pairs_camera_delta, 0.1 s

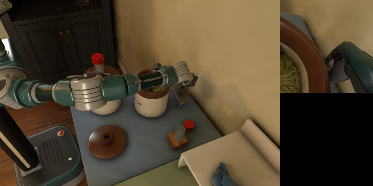R 190 -18 931, 4 65 76, 50 -67 54, 6, tips 15 32 124, 15 62 125, 7 45 63, -10 43 56, -22 42 51. Camera 1491, 1 -69 -72

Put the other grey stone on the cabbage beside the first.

position x=+0 y=-23 z=-22 grip=-6 thumb thumb_x=+2 thumb_y=+16 thumb_z=-5 index index_x=+3 index_y=-16 index_z=-6 middle middle_x=+0 middle_y=+0 middle_z=+0 ring ring_x=+0 ring_y=+0 ring_z=+0 little little_x=+0 little_y=+0 little_z=+0
